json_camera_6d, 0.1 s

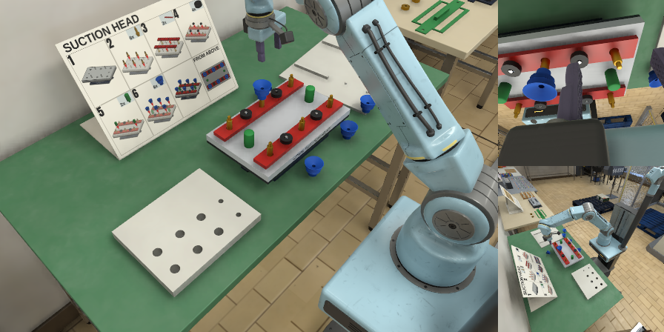R 34 -277 1058, 8 69 72, 61 -60 51, 61. Base. Camera 769, 0 -68 -73
{"arm": {"position": [0.034, -0.277, 1.058], "rotation": [-0.786, -0.403, 0.469, 0.613, -0.604, 0.509], "gripper": 0.061}, "base": [0.000, 0.000, 0.000]}

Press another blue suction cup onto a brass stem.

{"arm": {"position": [0.045, -0.299, 1.080], "rotation": [-0.960, -0.118, 0.254, 0.259, -0.723, 0.640], "gripper": 0.061}, "base": [0.000, 0.000, 0.000]}
